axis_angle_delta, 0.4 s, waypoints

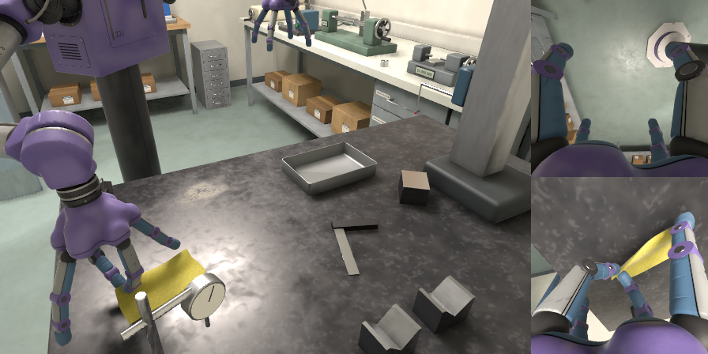R 545 -632 36, 18 -3 -98, 97 -16 18, 0, tips 0 -12 176, 123 0 175, 1 8 174, -116 0 177. L 444 406 243, 0 0 -100, 0 -100 0, 195, tips 0 110 179, 110 0 179, 0 -110 179, -110 0 179. Camera 955 -931 528, -34 77 -53, 92 39 -2

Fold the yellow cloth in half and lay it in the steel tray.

right position: -1.4 -0.2 -1.0; rotation: 0.07 0.73 -0.68 5.6; gripper: 0.1; thumb: 0.0 0.7 -0.4; index: 0.7 0.0 -0.5; middle: -0.1 -0.9 -0.5; ring: 0.0 0.0 0.0
left position: 0.0 0.0 0.0
